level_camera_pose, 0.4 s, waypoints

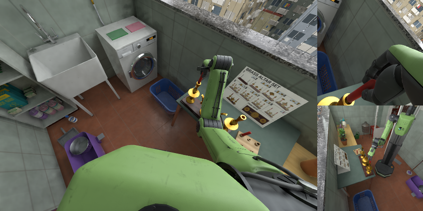R 284 499 496, 9 99 9, 14 -10 98, 10, tips 15 34 124, 24 59 126, 6 60 125, -10 43 56. Base. Camera 888, 0 88 48, 100 0 0
R571625374509599509514490598010t500500500i500500500m500500500r500500500 B500500500

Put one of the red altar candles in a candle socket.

R571627374508599510515489598000t502513496i498492497m500496498
